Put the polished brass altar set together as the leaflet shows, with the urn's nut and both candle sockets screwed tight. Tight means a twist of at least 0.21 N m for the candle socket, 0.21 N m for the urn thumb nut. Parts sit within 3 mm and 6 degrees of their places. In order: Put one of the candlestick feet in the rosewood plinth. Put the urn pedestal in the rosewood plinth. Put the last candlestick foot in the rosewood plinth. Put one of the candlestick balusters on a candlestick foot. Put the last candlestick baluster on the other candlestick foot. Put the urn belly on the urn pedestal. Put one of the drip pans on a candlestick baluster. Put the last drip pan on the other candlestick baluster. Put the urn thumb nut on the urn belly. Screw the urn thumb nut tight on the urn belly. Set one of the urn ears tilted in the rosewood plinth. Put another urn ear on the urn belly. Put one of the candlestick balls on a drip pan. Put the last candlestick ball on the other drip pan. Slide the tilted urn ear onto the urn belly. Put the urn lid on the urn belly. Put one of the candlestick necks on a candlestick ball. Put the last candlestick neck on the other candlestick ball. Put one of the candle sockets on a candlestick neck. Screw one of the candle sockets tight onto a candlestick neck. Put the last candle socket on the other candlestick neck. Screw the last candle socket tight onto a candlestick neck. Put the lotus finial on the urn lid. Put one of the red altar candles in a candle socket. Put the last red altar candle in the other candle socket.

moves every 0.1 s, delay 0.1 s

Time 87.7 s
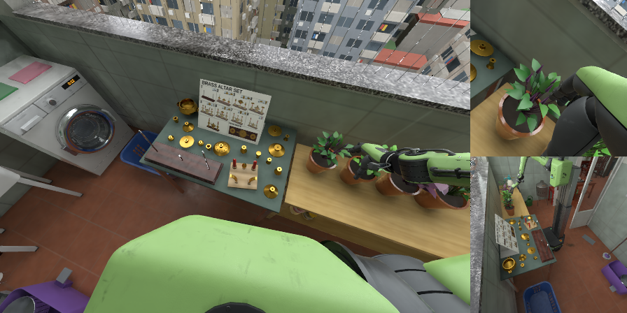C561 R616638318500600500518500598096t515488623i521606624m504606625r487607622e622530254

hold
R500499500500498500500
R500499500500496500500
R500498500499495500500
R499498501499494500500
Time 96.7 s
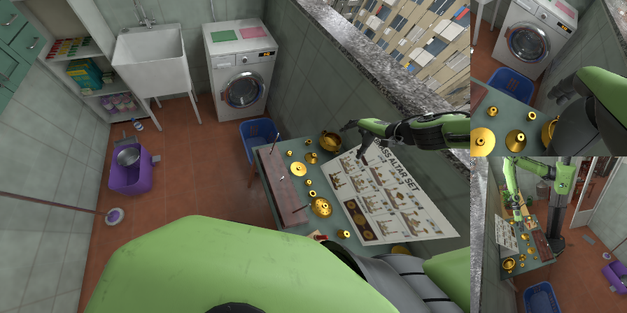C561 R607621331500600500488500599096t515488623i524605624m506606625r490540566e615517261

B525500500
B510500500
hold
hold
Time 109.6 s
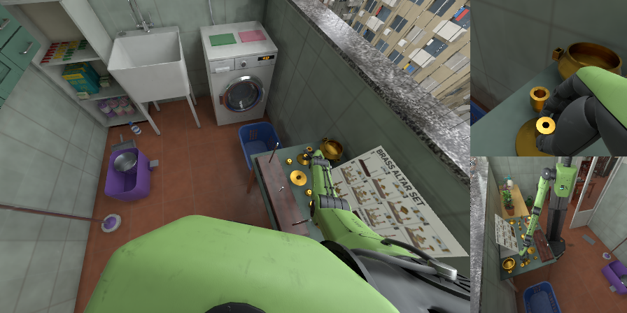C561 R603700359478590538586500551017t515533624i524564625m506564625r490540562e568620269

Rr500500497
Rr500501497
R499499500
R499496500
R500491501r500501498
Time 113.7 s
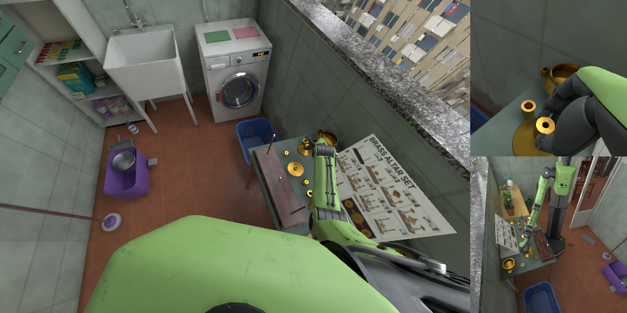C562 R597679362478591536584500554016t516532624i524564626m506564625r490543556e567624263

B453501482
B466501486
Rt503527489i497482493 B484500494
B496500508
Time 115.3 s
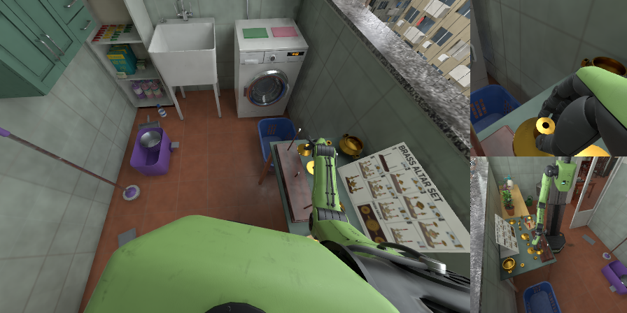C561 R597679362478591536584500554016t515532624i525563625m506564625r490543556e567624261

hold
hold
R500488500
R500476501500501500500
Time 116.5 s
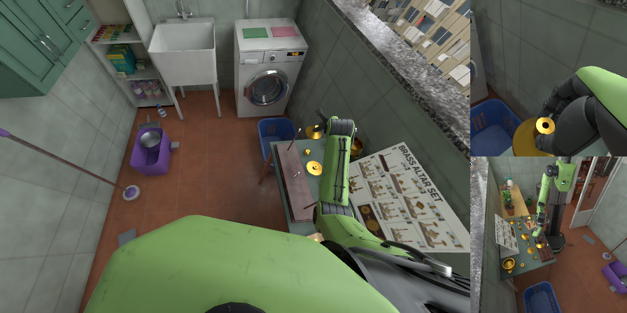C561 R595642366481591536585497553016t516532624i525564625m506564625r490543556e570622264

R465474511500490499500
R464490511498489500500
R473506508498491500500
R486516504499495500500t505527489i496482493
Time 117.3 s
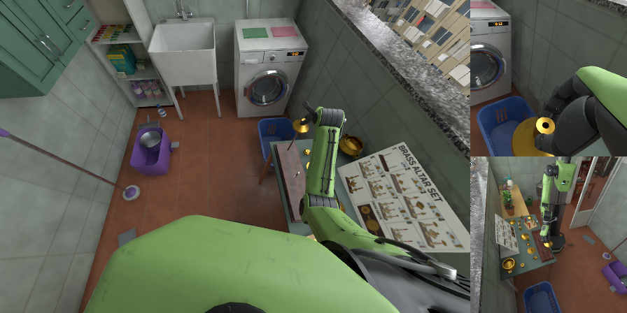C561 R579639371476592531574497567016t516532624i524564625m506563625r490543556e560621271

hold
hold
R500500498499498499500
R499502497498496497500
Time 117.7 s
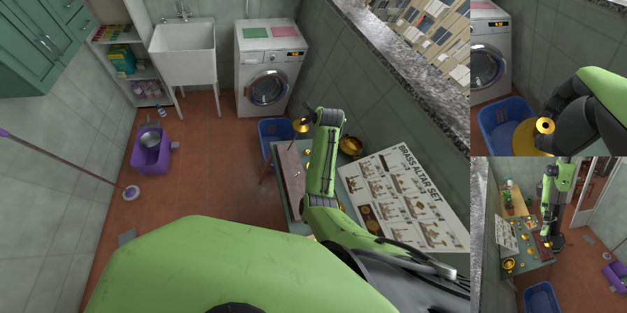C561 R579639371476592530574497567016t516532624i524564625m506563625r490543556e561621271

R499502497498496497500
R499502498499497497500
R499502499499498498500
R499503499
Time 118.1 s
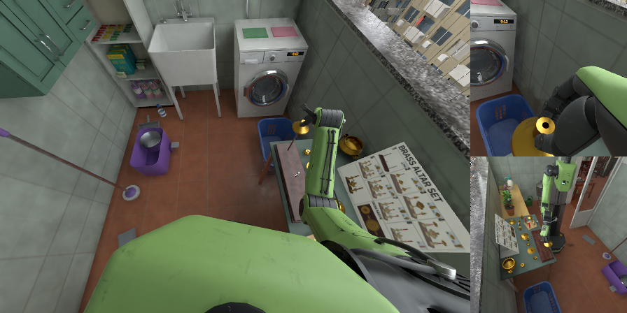C561 R579640370478594527570496571016t516532624i524564625m506563625r490543556e561622270

R499503500
R499504500500500500500
R499504500t503527490
R500504499
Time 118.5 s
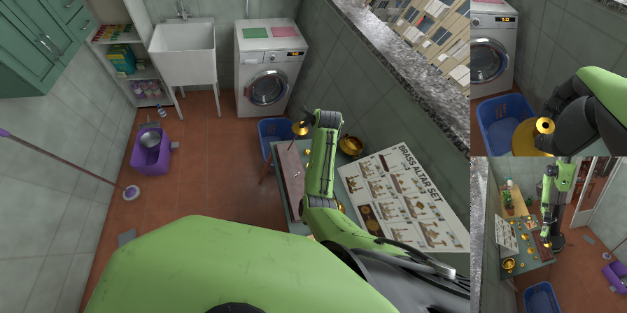C561 R579642370478594526570496571016t517532624i524564625m506563625r490543556e560622270

hold
hold
hold
R499506500
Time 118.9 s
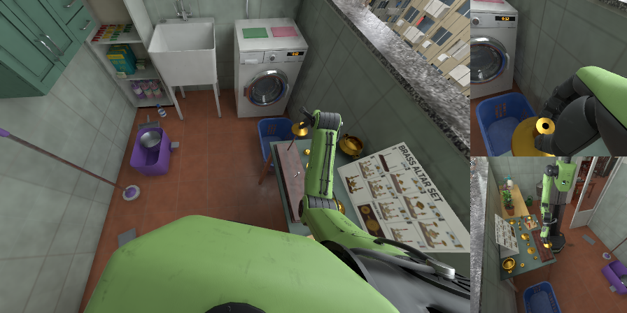C561 R579643370478594526570496571016t516532625i524563625m506563625r490543556e560622270

R499514500500499500500
R499523499
R499528499501499500500
R499532499
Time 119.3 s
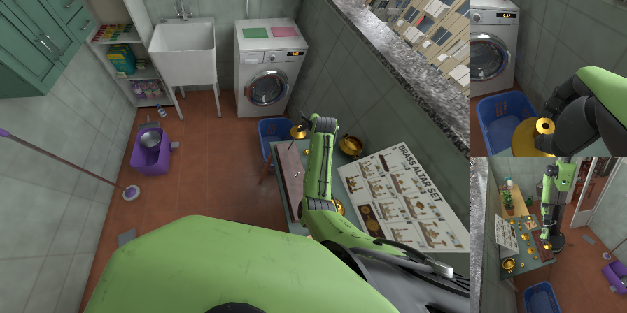C561 R579651370478594526569496572016t516532625i524563625m506563625r490543556e560623269

R499532500500499500500
R499533500500499500500
R499533500
R500533499500499500500
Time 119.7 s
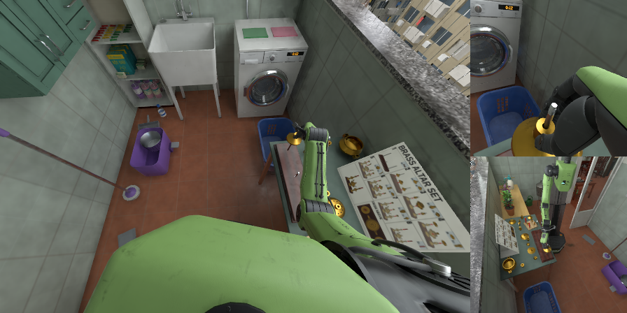C561 R579665370478594526568496573016t516532625i524563625m506563625r490543556e558624267

R500533499
R499533499
R499532499501499500500
R499531499
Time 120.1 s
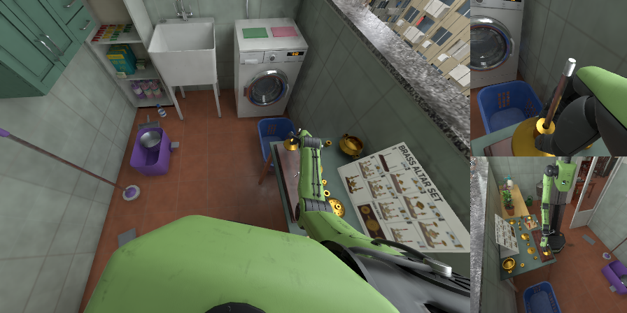C561 R579679370477594525567496574016t515532624i524563625m506563625r490543556e558624268

R499528499500499500500
R499522500
R499516500t502521492i497486495m500490495
R499508500t501507498i499495499m500497499
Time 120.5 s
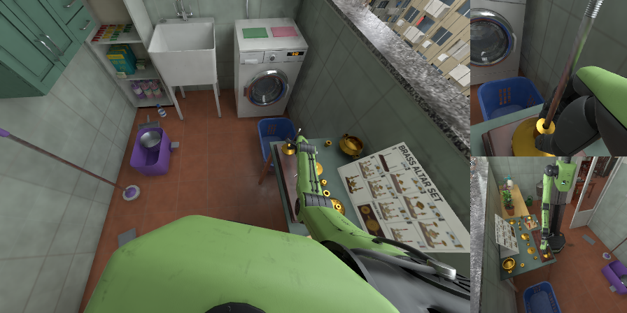C561 R579691370477594525567496575016t515532624i524563625m506563625r490543556e558622271

R499502499t500499500i500501500m500501500
R499501499t501498500i501502500m500503500
Rt500497500i500503500m500504500
Rt500496500i500504500m500504500
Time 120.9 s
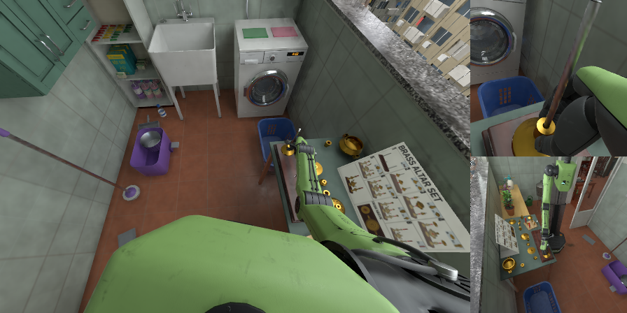C561 R579692370477594526566496575021t515530625i524566626m506565625r490543556e558621273

R500500500t500489500i500511500m500511501r500498504
Ri500507500m500509501r500497506
Rt500493500m500505500r500498508
R501499500
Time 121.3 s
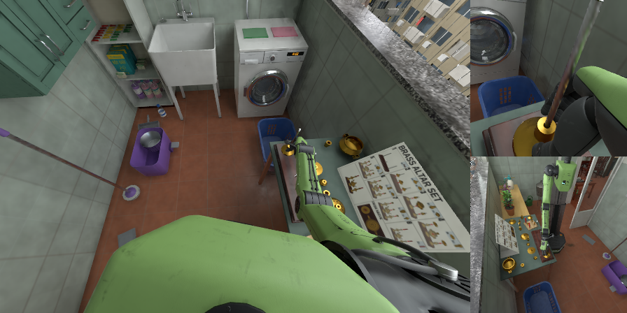C561 R579692370477594525566496575040t515520625i524575626m506575626r490540560e558621273

Rr500500504
R501500500
hold
Rr500500501
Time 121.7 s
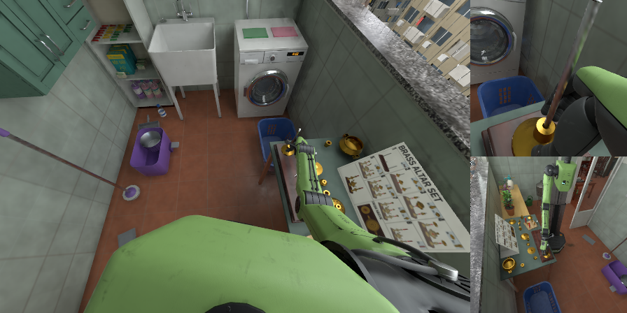C561 R579692370477594525567496575041t515519625i524575626m506575625r490540565e558621273

hold
R500494500t500493500i500508500m500508500
R500484500
R505478493500501500500
R513478483500503499500t500497500
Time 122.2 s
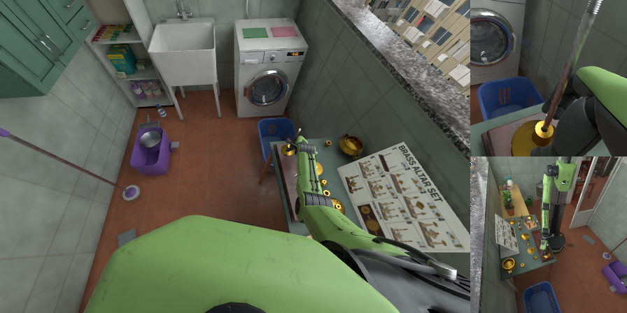C561 R579689370477594525567496574051t515514625i524580626m506580625r490540566e558622271

R520483471500505499500
R525488461499506498500
R527493455498507498500
R526495453498507498500
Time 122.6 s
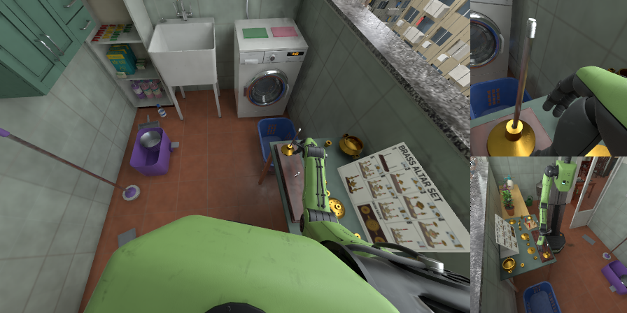C561 R587682359481595526571495570056t515512625i524582626m506583625r490540566e562627258

R525497452497507498500
R525498452497507498500
R525499452497507498500
R524501452496507498500
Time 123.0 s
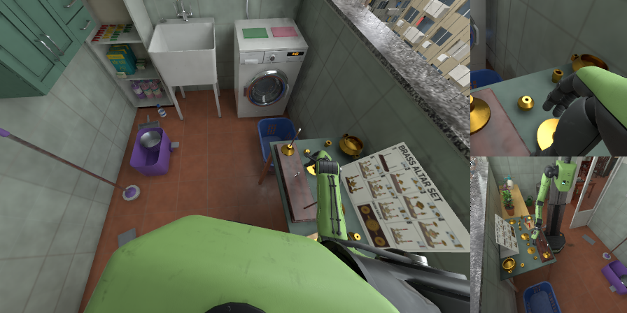C561 R598680339487596525578495562056t515511625i524582626m506583625r490540566e570629239

R524501451496507498500
R524501452496507498500
R524501451496506497500
R524502451495506497500
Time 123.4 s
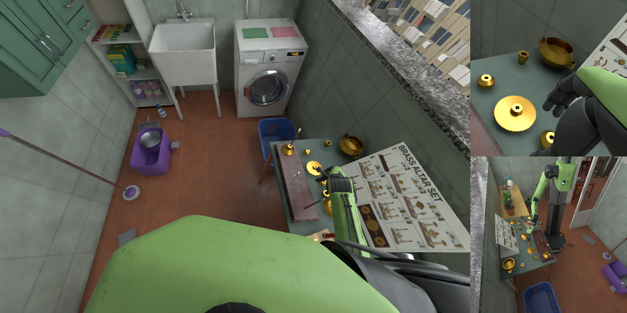C561 R608680319492597521584496554056t515511625i524582626m506583625r490540566e579624222

R524502452496507498500
R524502452496507498500
R524502452495506498500
R524502451495506498500
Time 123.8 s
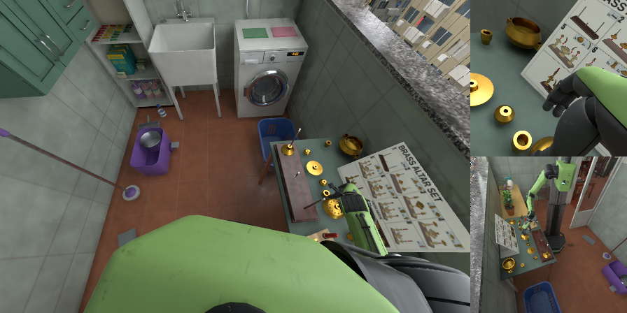C561 R619681298497599516588496546056t515511625i524583626m506583625r490540566e589615207

R524502451495507498500
R524502451495507498500
R524502452495507498500
R524502452495506498500
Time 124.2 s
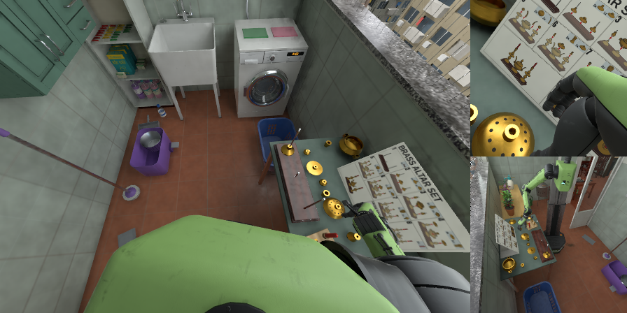C561 R629682277500600509592496538056t515511625i524583626m506583625r490540566e599601197

R523502452495506499500
R523503451495507499500
R523503451494507499500
R524502451494506498500
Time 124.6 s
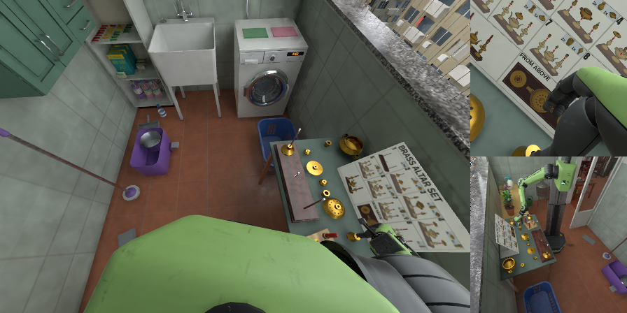C561 R639683257502600502595497530056t515511625i524583626m506583625r490540566e607587192

R523502451495506499500
R523502450495506499500
R523502450495506499500
R522502450496506500500
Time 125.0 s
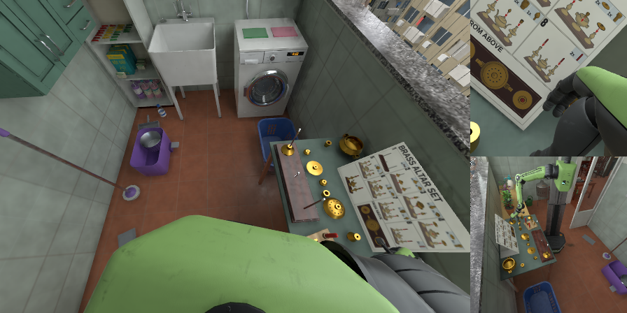C561 R649684236504600494598498521056t515511625i524583626m506583625r490540566e611577191

R520504452497506500500
R518506456497504501500
R513510464498503501500
R508514476
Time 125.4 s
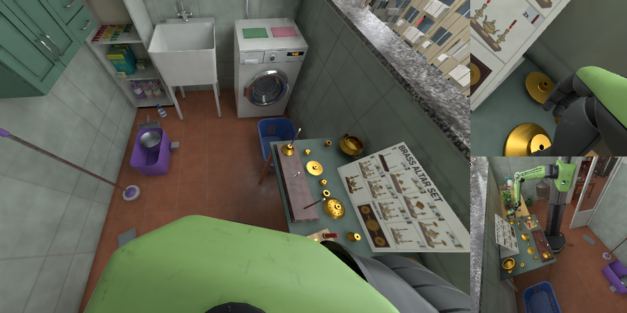C561 R658686216502599489599499514056t515511625i524583626m506583625r490540566e611573189

R503514488499500500500
R500508496
hold
hold
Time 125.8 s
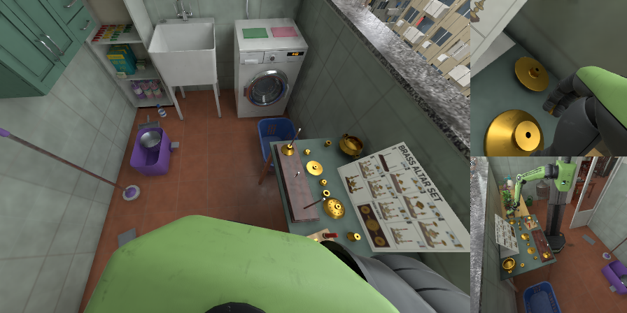C561 R660691209502599488599500513056t515511625i524583626m506583625r490540566e607579186

hold
hold
R500507501500499500500
R500515501
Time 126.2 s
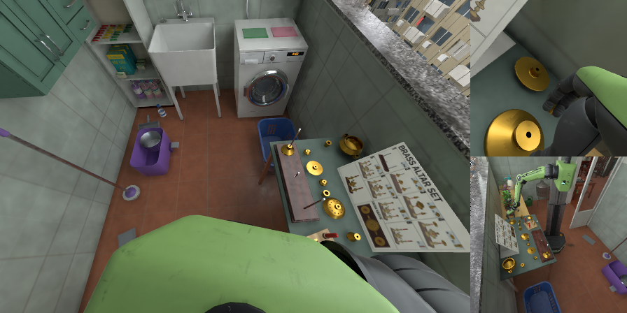C561 R660691209502599488599500513056t515511625i524583626m506583625r490540566e607579186

R499520501
R500520501
R500518501
R500514501
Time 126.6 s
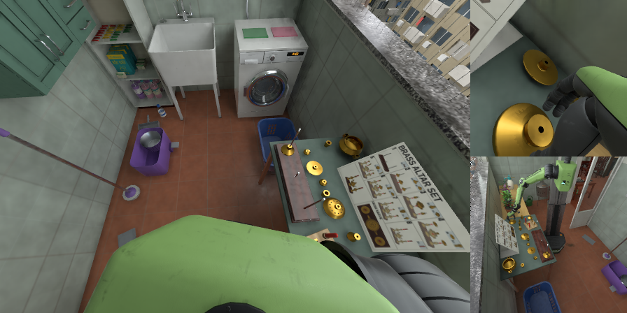C561 R660699209502599488599500514056t515511625i524583626m506583625r490540566e601589187

R500508501
hold
hold
Rt500505500i500496500m500496500
Ri500495500m500495500
